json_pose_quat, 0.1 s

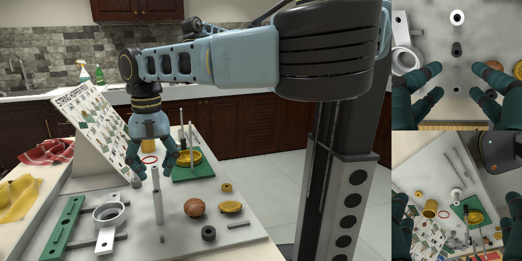R 377 -293 252, 9 24 -97, -94 35 0, 112, tips 18 -66 131, 19 66 131, -19 66 131, -19 -66 131. L 478 230 131, 0 0 -100, -99 -16 0, 34, tips 18 25 131, 19 -25 131, -19 -25 131, -19 25 131. Base. Camera 398 680 377, -3 -94 -34, -100 5 -4
{"right": {"position": [0.377, -0.293, 0.252], "rotation": [0.108, -0.565, 0.814, 0.074], "gripper": 0.112, "thumb": [0.018, -0.066, 0.131], "index": [0.019, 0.066, 0.131], "middle": [-0.019, 0.066, 0.131], "ring": [-0.019, -0.066, 0.131]}, "left": {"position": [0.478, 0.230, 0.131], "rotation": [0.001, 0.763, -0.646, -0.001], "gripper": 0.034, "thumb": [0.018, 0.025, 0.131], "index": [0.019, -0.025, 0.131], "middle": [-0.019, -0.025, 0.131], "ring": [-0.019, 0.025, 0.131]}, "base": [0.000, 0.000, 0.000]}

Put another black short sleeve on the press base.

{"left": {"position": [0.478, 0.229, 0.128], "ring": [-0.019, 0.024, 0.131]}}
